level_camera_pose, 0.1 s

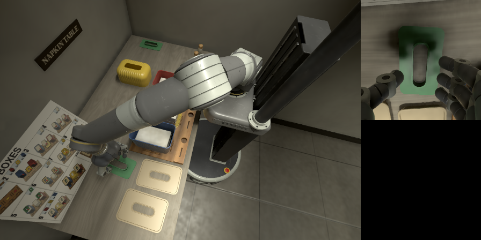R -258 765 193, 0 100 0, 36 -1 93, 55, tips 0 -41 176, 30 37 178, 0 37 178, -30 37 178. Base. Camera 836, 6 88 48, 100 -7 0
R436691298500600500536499593055t500500500i500500500m500500500r500500500 B500500500

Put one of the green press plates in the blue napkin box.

R436695298500600500536500593057i500501500m500501500r500501500
